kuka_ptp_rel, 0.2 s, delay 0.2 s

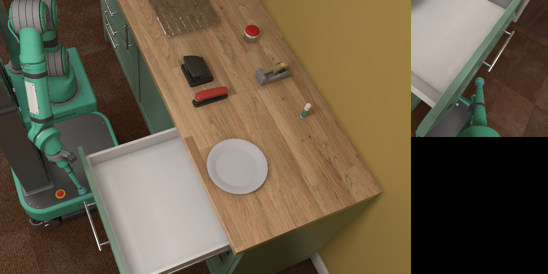R joints 107 -15 50 111 42 27 69, 18 -442 790, 19 -37 -91, -74 -66 11, 40. Torso joints 480. Camera 9 -1203 2485, 28 42 -87, 91 -40 10

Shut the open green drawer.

PTP_REL {A1 -2.11, A2 -0.39, A3 0.47, A4 0.02, A5 0.99, A6 0.38, A7 -0.47}
